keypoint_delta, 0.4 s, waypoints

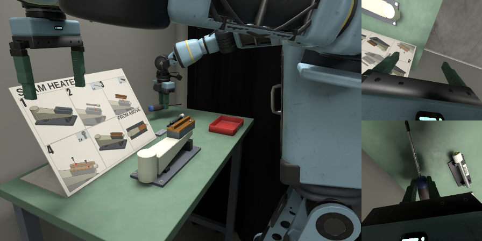R -79 329 1164, 0 100 0, 66 0 -75, 26. L -239 97 474, 0 100 0, -36 0 -93, 110. Base. Camera 1239, 0 33 94, 100 -1 0

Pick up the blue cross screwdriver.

R523391470518501479483501519 L500500500
